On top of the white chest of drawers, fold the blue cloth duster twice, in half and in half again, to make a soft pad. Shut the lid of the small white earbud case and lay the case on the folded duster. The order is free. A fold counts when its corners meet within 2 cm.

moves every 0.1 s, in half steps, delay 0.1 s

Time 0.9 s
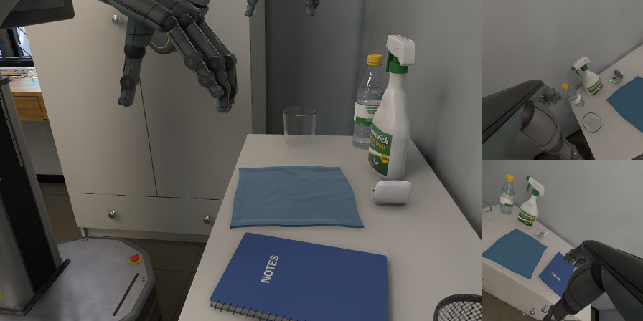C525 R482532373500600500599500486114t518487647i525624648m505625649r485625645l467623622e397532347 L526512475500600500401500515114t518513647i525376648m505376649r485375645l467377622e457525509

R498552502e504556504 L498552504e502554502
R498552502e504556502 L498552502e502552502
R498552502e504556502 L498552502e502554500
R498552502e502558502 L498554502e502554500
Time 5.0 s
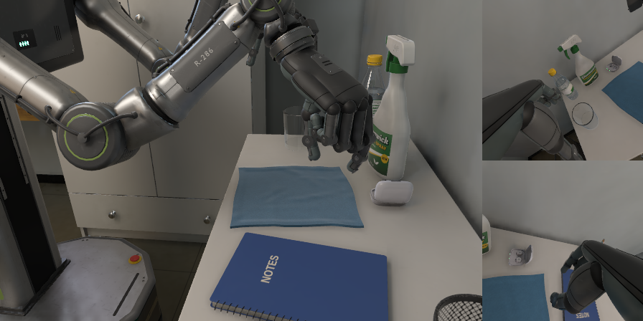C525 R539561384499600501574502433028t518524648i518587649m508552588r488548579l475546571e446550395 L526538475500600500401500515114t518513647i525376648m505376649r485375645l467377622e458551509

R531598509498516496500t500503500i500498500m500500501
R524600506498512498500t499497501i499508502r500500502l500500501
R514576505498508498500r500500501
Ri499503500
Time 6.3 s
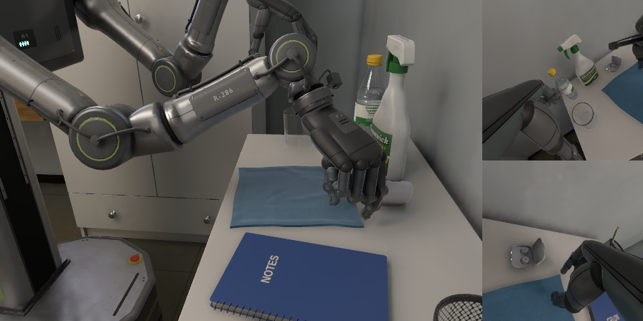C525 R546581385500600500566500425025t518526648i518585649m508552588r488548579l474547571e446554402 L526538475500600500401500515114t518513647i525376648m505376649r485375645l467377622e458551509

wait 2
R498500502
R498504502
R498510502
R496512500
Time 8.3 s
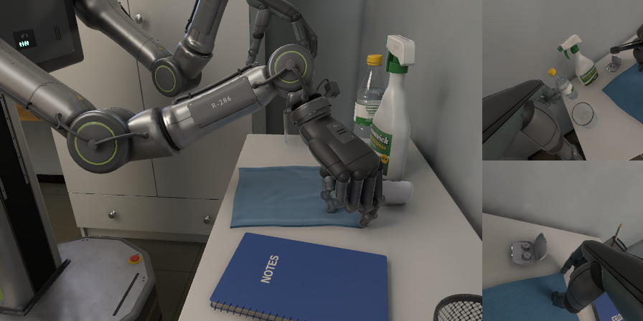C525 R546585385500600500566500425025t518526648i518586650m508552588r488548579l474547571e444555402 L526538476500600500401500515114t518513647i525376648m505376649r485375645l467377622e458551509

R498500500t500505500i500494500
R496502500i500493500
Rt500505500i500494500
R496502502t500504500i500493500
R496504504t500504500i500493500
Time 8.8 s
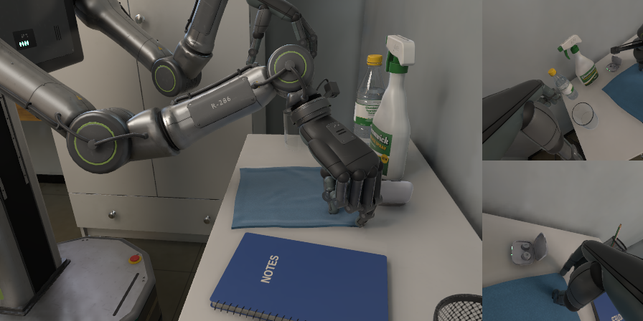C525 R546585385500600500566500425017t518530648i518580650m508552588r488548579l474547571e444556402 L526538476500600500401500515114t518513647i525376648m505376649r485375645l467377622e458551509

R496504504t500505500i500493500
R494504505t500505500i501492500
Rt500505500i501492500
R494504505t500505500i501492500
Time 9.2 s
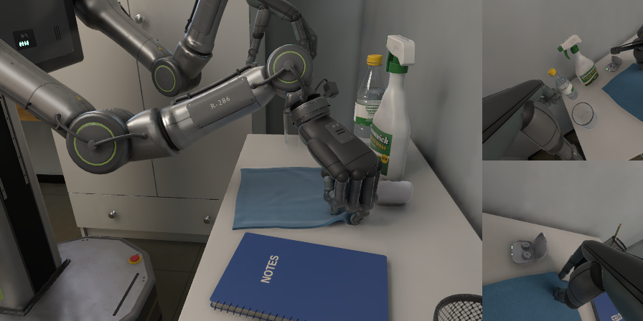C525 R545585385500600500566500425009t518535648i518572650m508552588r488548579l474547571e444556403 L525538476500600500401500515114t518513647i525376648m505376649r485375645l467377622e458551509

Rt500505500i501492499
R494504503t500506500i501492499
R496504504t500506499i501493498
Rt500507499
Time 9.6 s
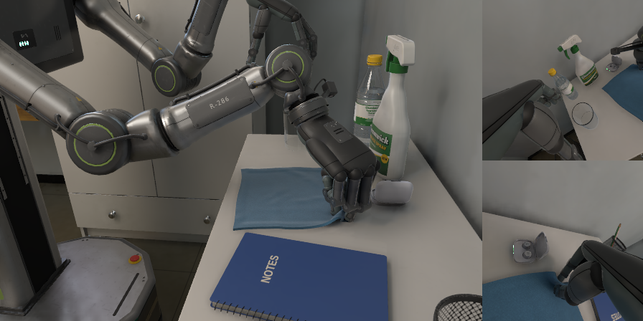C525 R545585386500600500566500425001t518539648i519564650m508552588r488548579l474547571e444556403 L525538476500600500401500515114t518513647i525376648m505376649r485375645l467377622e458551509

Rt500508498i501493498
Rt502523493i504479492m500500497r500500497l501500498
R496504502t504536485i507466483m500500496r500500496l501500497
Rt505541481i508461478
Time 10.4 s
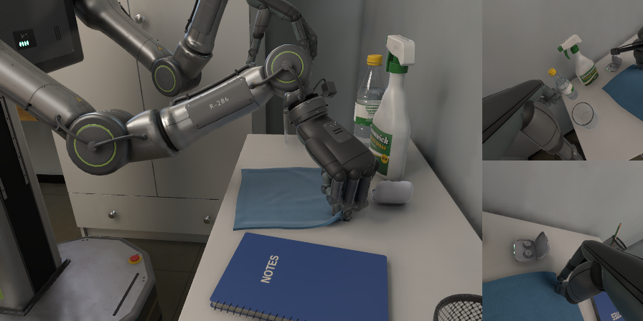C525 R545585386500600500566500425000t518543648i520560649m508552582r488548573l475547566e444557403 L526538476500600500401500515114t518513647i525376648m505376649r485375645l467377622e458551509

R489484507489490487500m500500496r500501497l500500497
R483474511480482480500r500501497
R479466512474476474500m500501497r499501497l500501497
R477462514472472472500
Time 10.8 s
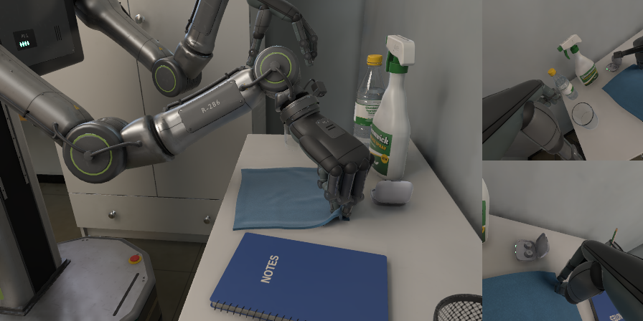C525 R544583387507600494570491430000t518543648i520560649m508552577r489549569l475548563e441561404 L526538475500600500401500515114t518513647i525376648m505376649r485375645l467377622e458551509

R475462514475470470500m500501498r499501498
R473462514476470470500r500502499l500501499
R471464514480468470500m500501499
R469466515482468472500r500502499
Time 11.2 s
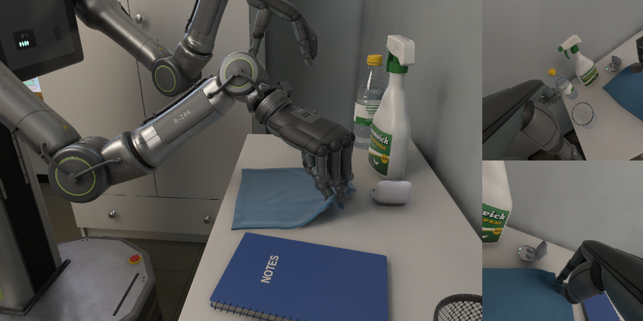C525 R541578388524595482577470444000t518543648i520560649m508553575r488550567l474549561e431571406 L526538476500600500401500515114t518513647i525376648m505376649r485375645l467377622e458551509

R467468515484466473500
R463472515486464473500
R460474517488462473500
R458478517490460471500
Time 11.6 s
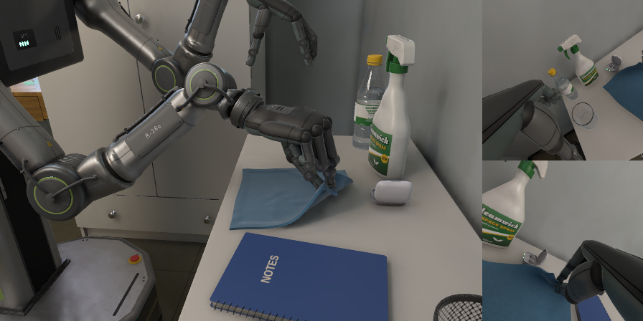C525 R536573390542589481581454463000t518543648i520560649m508554575r488551566l474549560e420579405 L526538476500600500401500515114t518513647i525376648m505376649r485375645l467377622e458551509

R456480516492460473500
R454484516494458473500
R454486516496456476500
R455488514498456478500
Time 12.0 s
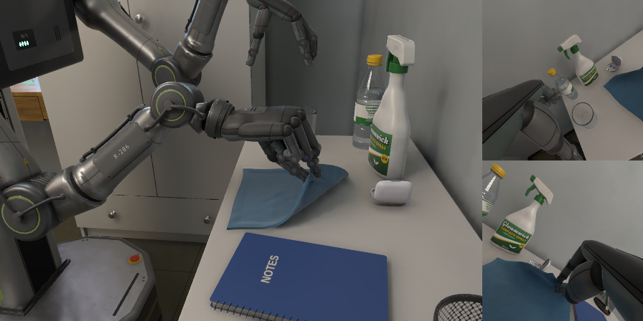C525 R531570393558581488579441483000t518543648i520560649m508554575r488551566l474549560e408586400 L526538475500600500401500515114t518513647i525376648m505376649r485375645l467377622e458551509

R457490514500456482500
R457494512501454486500
R459498513501454490500
R459502511503452492500
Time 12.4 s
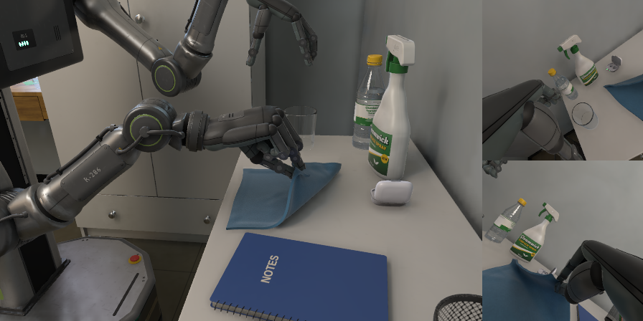C525 R524569396567575502575433503000t518543648i520560649m508554575r488551566l474549560e397588389 L526538475500600500401500515114t518513647i525376648m505376649r485375645l467377622e458551509

R459504507503452492500
R458508502503452494500
R458510496503452494500
R457516492504452496500
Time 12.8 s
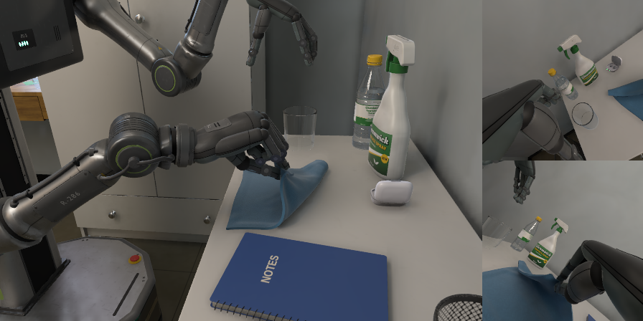C525 R518570398567572519569431521000t518543648i520560649m508554575r488551566l474549560e389585377 L526538475500600500401500515114t518513647i525376648m505376649r485375645l467377622e458551509

R455520484504452498500
R452522478502452498500
R446524471502452500500
R446524469502456500500
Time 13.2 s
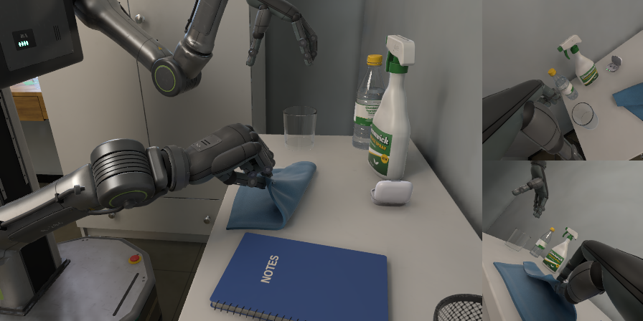C525 R511574396560571537560430537000t518543648i520560649m508554575r488551566l474549560e385580366 L526538475500600500401500515114t518513647i525376648m505376649r485375645l467377622e458551509

R460516476502468500500
hold
hold
hold
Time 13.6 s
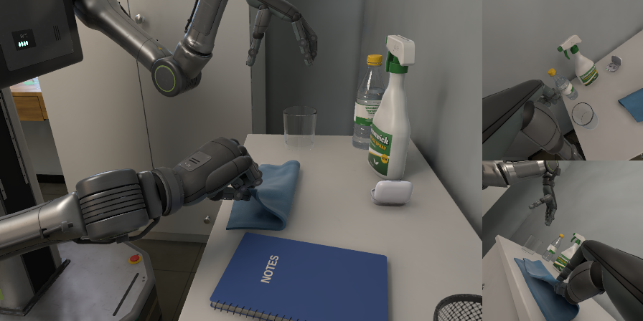C525 R504576393553570547553429546000t518543648i520560649m508554575r488551566l474549560e383576359 L526538475500600500401500515114t518513647i525376648m505376649r485375645l467377622e458551509

hold
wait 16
R498498500498500500500
R496504496494500505500
R495510490489500509500
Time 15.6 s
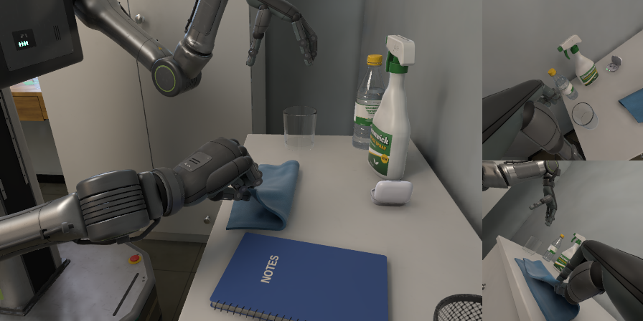C525 R504577393553571547553429547000t518543648i520560649m508554575r488551566l474549560e383576358 L526538475500600500401500515114t518513647i525376648m505376649r485375645l467377622e458551509

R495512486487500515500
R495512486485500517500
R497510490485500517500
R497510492485500517500
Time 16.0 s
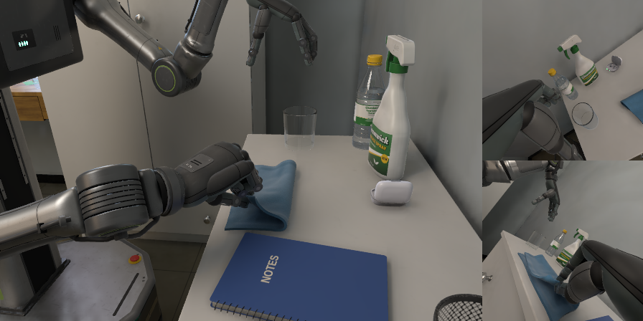C525 R504579390548577542558436551000t518543648i520560649m508554575r488551566l474549560e384574357 L526538475500600500401500515114t518513647i525376648m505376649r485375645l467377622e458551509

R498510496484500519500
R498508496485500517500
R500504498487500513500
hold
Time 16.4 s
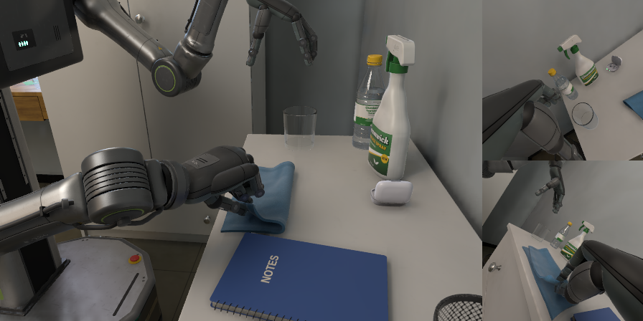C525 R503581389540584536563446556000t518543648i520560649m508554575r488551566l474549560e387573356 L526538475500600500401500515114t518513647i525376648m505376649r485375645l467377622e458551509

hold
R498498502
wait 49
Ri508461478
hold
hold
hold
hold
hold
hold
hold
R500494496
R503492488
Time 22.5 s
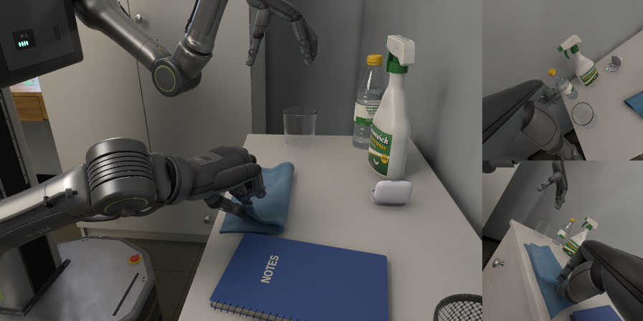C525 R503582388537587533565450558000t518543648i520560649m508554575r488551566l474549560e388572356 L526538475500600500401500515114t518513647i525376648m505376649r485375645l467377622e458551509

R506488482
R508488481502500500500
hold
R503494494500500500500
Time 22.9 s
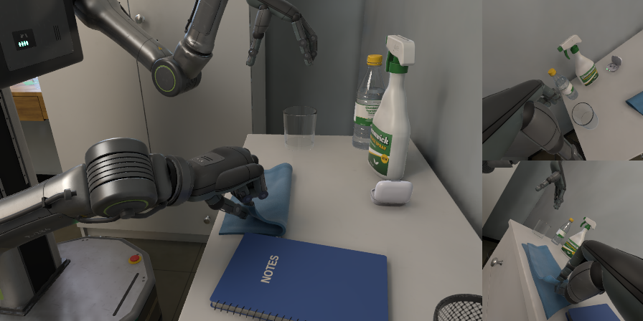C525 R504581386537587533565450558000t518543648i520560649m508554575r488551566l474549560e389571354 L526538475500600500401500515114t518513647i525376648m505376649r485375645l467377622e458551509

R500496500
hold
hold
hold
hold
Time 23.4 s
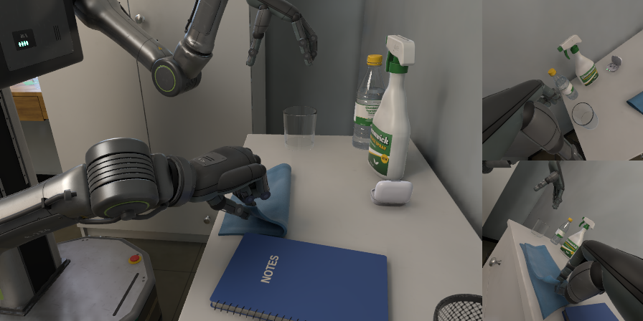C525 R504581385537587533565450557000t518543648i520560649m508554575r488551566l474549560e389570354 L526538475500600500401500515114t518513647i525376648m505376649r485375645l467377622e458551509

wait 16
R504496494
R509496487
R514496481
R516498481
R511498487
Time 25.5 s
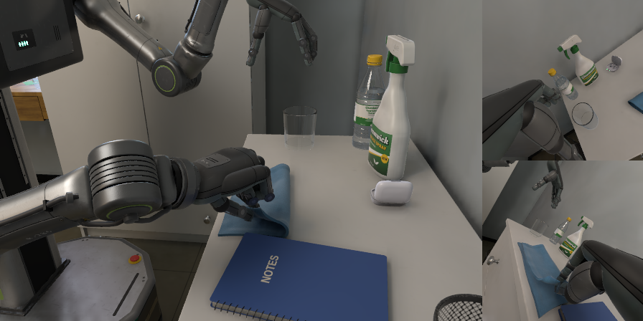C525 R506580383537587533565450557000t518543648i520560649m508554575r488551566l474549560e391569353 L526538475500600500401500515114t518513647i525376648m505376649r485375645l467377622e458551509

hold
hold
hold
hold
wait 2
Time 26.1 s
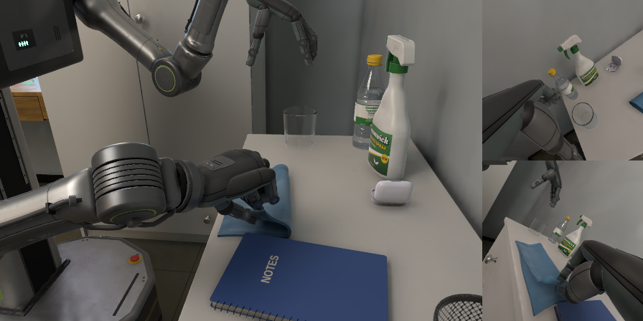C525 R507580381537587533565450557000t518543648i520560649m508554575r488551566l474549560e392568353 L526538475500600500401500515114t518513647i525376648m505376649r485375645l467377622e458551509

hold
hold
hold
hold
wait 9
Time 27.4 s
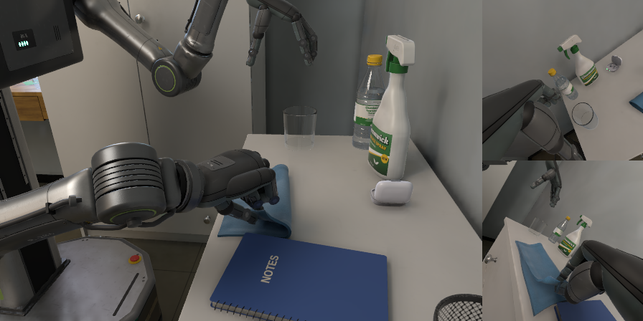C525 R507580381537587533565450557000t517543648i520560649m508554575r488551566l474549560e392568353 L526538475500600500401500515114t518513647i525376648m505376649r485375645l467377622e458551509

hold
R489500507
R479502512
R470504518
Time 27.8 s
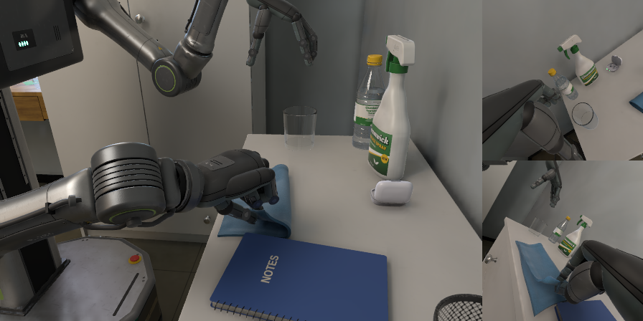C525 R507581382537587533565450557000t517543648i520560649m508554575r488551566l474549560e392568353 L526538475500600500401500515114t518513647i525376648m505376649r485375645l467377622e458551509

R468504517
R477504514
hold
hold
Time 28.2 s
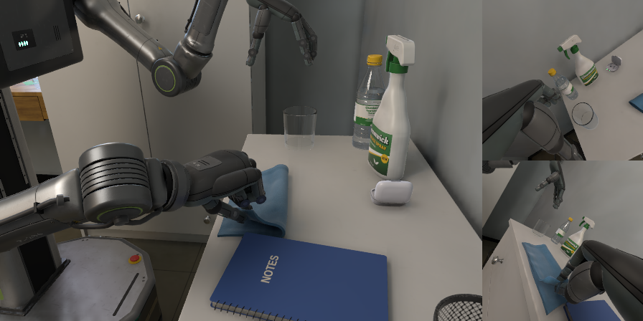C525 R503582384537587533565450558000t517543648i520560649m508554575r488551566l474549560e387570353 L525538475500600500401500515114t518513647i525376648m505376649r485375645l467377622e458551509

R498498502
hold
hold
hold
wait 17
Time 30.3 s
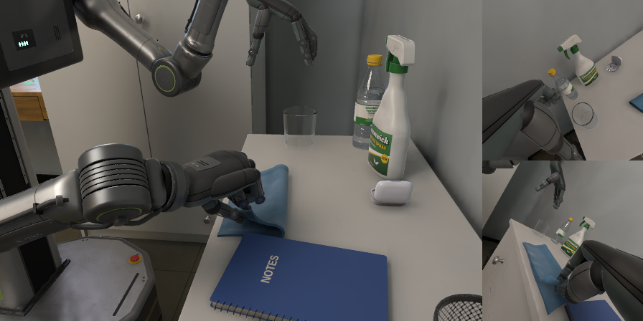C525 R502582384537587533565450557000t517543648i520560649m508554575r488551566l474549560e387570353 L526538475500600500401500515114t518513647i525376648m505376649r485375645l467377622e458551509

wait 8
R498496502498500500500
Rt504531487i506471485m500499502r500499502l500500502
R498496502496502502500t502508496i501498497m500498508r500498505l501497503
R498496502t500486500i498522501m500499509r500497509l501498506
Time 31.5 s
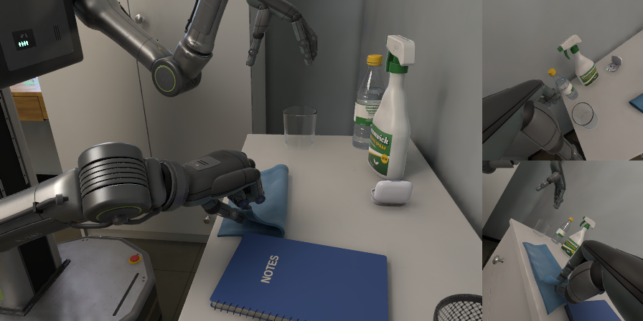C525 R502582384537587533565451558000t517543648i520561649m508553576r488551568l474549561e387570353 L526538475500600500401500515114t518513647i525376648m505376649r485375645l467377622e458551509

R498496502496500504500t500481500i498524500m500500507r500498506l501498508
R496496502t500478501i498526499m500501505
R496496502496500504500t500490500i499511499r500500502l500500504
R496496502496500506500t501498500i500502500m500500503r500500502
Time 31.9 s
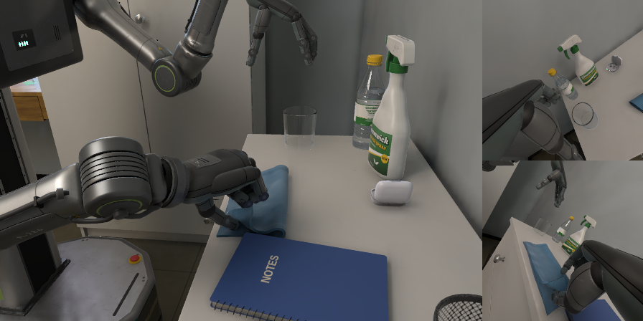C525 R502582384536588531566453558027t517525648i518588649m508553585r488548575l475547570e388570353 L526538475500600500401500515114t518513647i525376648m505376649r485375645l467377622e458551509

R494492499491500509500m500499502r500500502
R492488497487500515500r500500502
R488482495482500521500i500499500r500500502
R488476495478498522500i500499500
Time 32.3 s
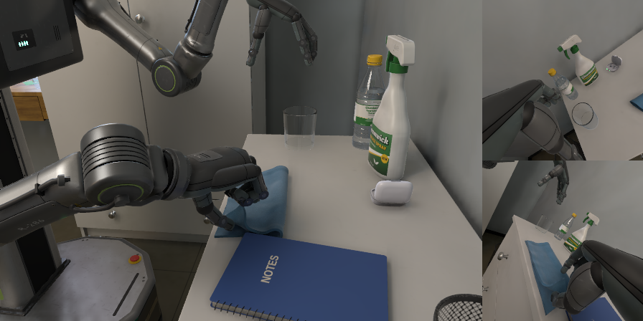C525 R501581383531591526569460561027t518525648i518587649m508552588r488548577l474547571e389569352 L526538475500600500401500515114t518513647i525376648m505376649r485375645l467377622e458551509

R488470497478494524500
R492464499478492522500
R498460504480490522500
R503458510480488520500
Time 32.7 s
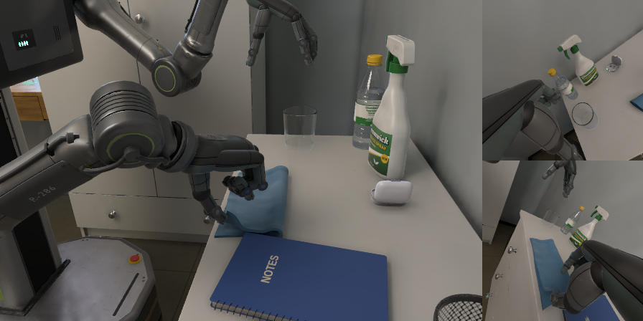C525 R499577382518597516571476567027t518525648i518586649m508552588r488548578l474547571e395565351 L526538475500600500401500515114t518513647i525376648m505376649r485375645l467377622e458551509

R509458517480484518500
R512458519480482518500
R516456523481478516500
R518458524483478515500
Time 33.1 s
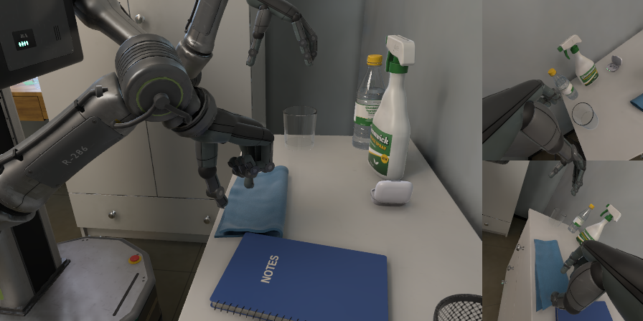C525 R500571384507600506566491574027t518525648i518586649m508552588r488548578l474547571e407560354 L526538475500600500401500515114t518513647i525376648m505376649r485375645l467377622e458551509

R512468519487484511500
hold
hold
R498496502
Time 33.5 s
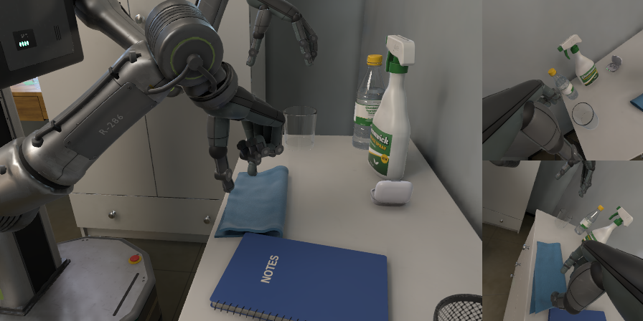C525 R502567386500600500560500580027t518525648i518586649m508552588r488548578l474547571e418556358 L526538476500600500401500515114t518513647i525376648m505376649r485375645l467377622e458551509

hold
hold
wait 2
R507500531500484500500
R517504562500468500500
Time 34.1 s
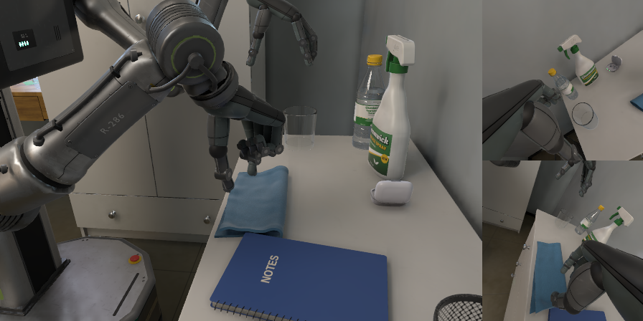C525 R502567386500600500560500580027t518525648i518586649m508552588r488548578l474547571e418556359 L526538475500600500401500515114t518513647i525376648m505376649r485375645l467377622e458551509

R525508588500456500500
R526510597500456500500
R526512599500458500500
R524516598500462500500
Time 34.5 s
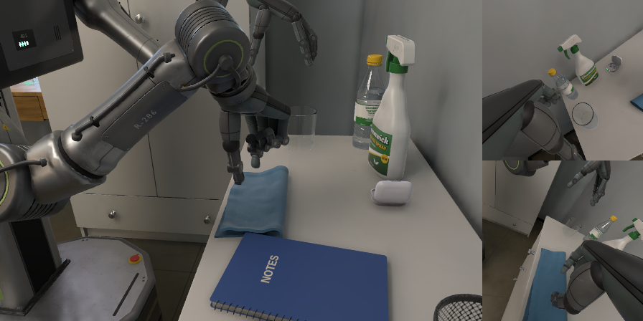C525 R505568397500600500543500590027t518525648i518586649m508552588r488548578l474547571e427557368 L526538476500600500401500515114t518513647i525376648m505376649r485375645l467377622e458551509

R524524598500466500500
R522534596498470500500
R517550584500476500500
R512562567500482500500
